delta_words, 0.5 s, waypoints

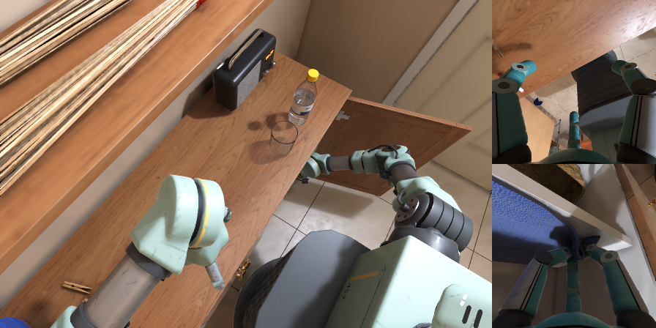R 165 1155 463, -57 82 -1, -39 -29 -88, 0, tips 0 -5 147, 8 11 146, -7 1 146. L -51 572 98, 0 100 0, 55 0 83, 125, tips 0 71 147, 61 -35 147, -61 -35 147. Camera 1615, 5 90 44, 100 -5 0

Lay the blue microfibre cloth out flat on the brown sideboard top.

R right 82 up 88 near 18 tipright 12 open 50t500533473i463473461m539480459 L right 2 down 3 near 4 ccw 1 tipright 1 close 33t500488500i482510500m518510500
